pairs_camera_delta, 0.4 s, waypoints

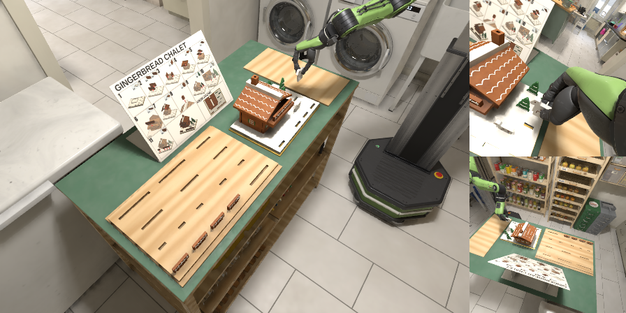R 250 -328 1123, -7 72 69, -82 -43 37, 4, tips 15 35 124, 24 54 126, 6 54 126, -10 43 56. Base. Camera 836, -1 -62 -78

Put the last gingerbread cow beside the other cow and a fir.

position x=+1 y=+33 z=+40 rotation rx=+0.1 ry=+0.0 rz=+0.1 grip=-4 thumb thumb_x=+1 thumb_y=+10 thumb_z=-3 index index_x=-1 index_y=-5 index_z=-2 middle middle_x=+0 middle_y=-5 middle_z=-3 ring ring_x=+0 ring_y=+0 ring_z=+0 | base forward=+0 left=+0 turn_left=+0.0
